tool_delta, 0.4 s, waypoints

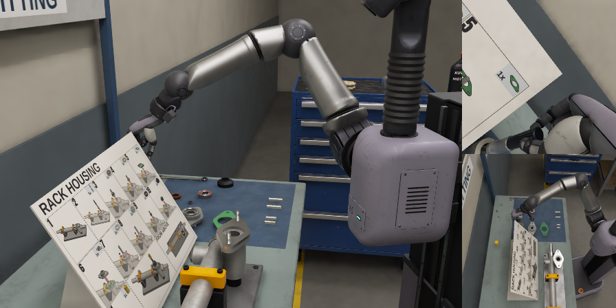R -220 384 1138, 0 100 0, -99 0 15, 4, tips 14 27 104, 13 50 105, 5 37 54, -8 34 49. Base. Camera 572, 0 31 95, 100 1 0

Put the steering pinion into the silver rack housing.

R497501483499500500496t503521491i503482492m500501499r500501499
